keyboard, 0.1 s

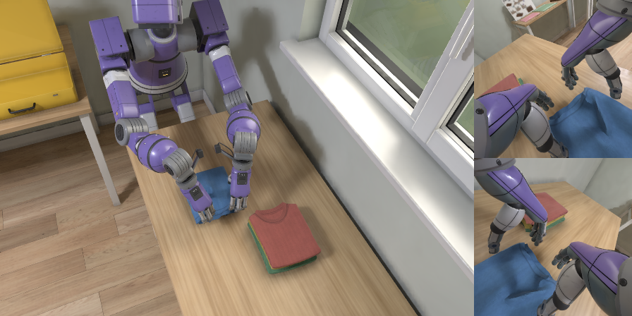R -82 1132 720, -7 95 30, 63 27 -73, 80, tips 15 -1 125, 21 94 125, 4 94 125, -13 95 122. L 18 1131 761, -18 95 25, -12 -27 95, 80, tips 15 1 124, 21 -94 126, 4 -95 126, -13 -95 122. Base. Camera 2013, 3 77 63, 100 -3 0

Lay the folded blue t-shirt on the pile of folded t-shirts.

R> f4 L> d1 f5 x1
